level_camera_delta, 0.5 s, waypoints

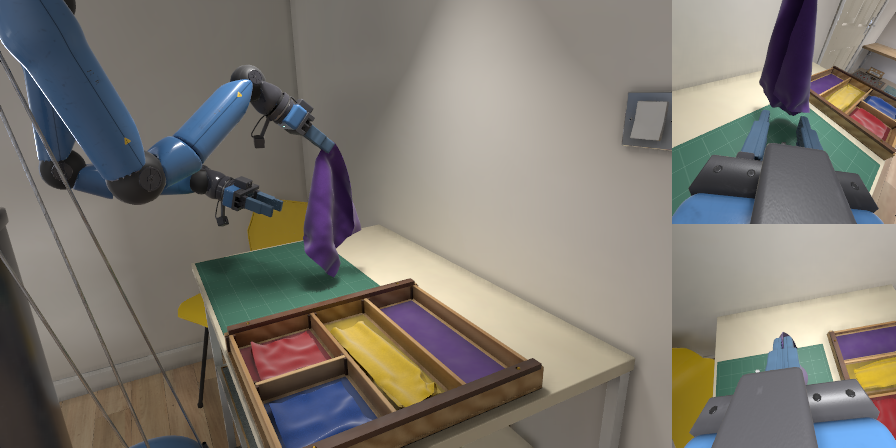R -32 149 1070, 70 67 26, 38 -4 -92, 2. L -182 307 1127, 88 31 -35, -37 0 -93, 40. Base. Camera 1286, -2 31 95, 100 7 0

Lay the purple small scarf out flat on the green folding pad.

R498499496500486500503 L504503503500505500500 B500500500
